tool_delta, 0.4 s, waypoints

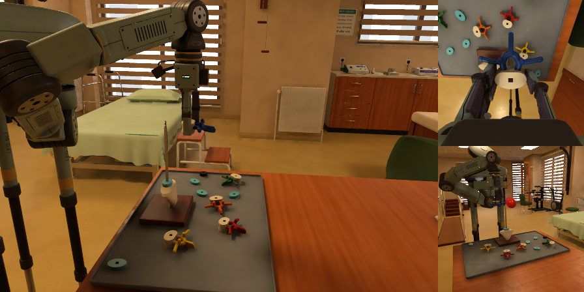R -69 193 740, 0 100 0, -4 0 -100, 49. Base. Camera 501, 1 32 95, 100 -2 0

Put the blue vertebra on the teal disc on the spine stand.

R431421474500500504491 B500500500
